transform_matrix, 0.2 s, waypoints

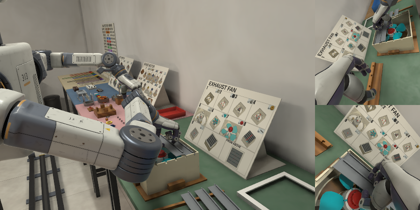R 517 128 908, 6 -3 -100, 95 30 5, 17, tips 18 25 107, 17 68 108, 6 45 64, -10 43 57, -22 42 51. L 420 421 1000, 0 0 -100, -77 64 0, 42, tips 15 -19 124, 23 -76 125, 6 -75 125, -10 -40 66, -21 -39 59. Base. Camera 353 -762 1346, 14 95 -29, 98 -17 -8
right matrix: -0.297 0.953 0.057 0.517 0.954 0.299 -0.031 0.128 -0.047 0.046 -0.998 0.908; gripper: 0.017; thumb: 0.018 0.025 0.107; index: 0.017 0.068 0.108; middle: 0.006 0.045 0.064; ring: -0.010 0.043 0.057; little: -0.022 0.042 0.051
left matrix: -0.642 -0.767 0.003 0.420 -0.767 0.642 0.000 0.421 -0.002 -0.002 -1.000 1.000; gripper: 0.042; thumb: 0.015 -0.019 0.124; index: 0.023 -0.076 0.125; middle: 0.006 -0.075 0.125; ring: -0.010 -0.040 0.066; little: -0.021 -0.039 0.059
base: 0.000 0.000 0.000

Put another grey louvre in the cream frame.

right matrix: -0.289 0.955 0.058 0.517 0.956 0.291 -0.030 0.128 -0.046 0.047 -0.998 0.918; gripper: 0.002; thumb: 0.018 0.030 0.105; index: 0.017 0.063 0.106; ring: -0.010 0.042 0.057
left matrix: -0.644 -0.765 0.004 0.420 -0.765 0.644 0.003 0.421 -0.004 -0.001 -1.000 1.001; index: 0.023 -0.077 0.125; little: -0.021 -0.039 0.060
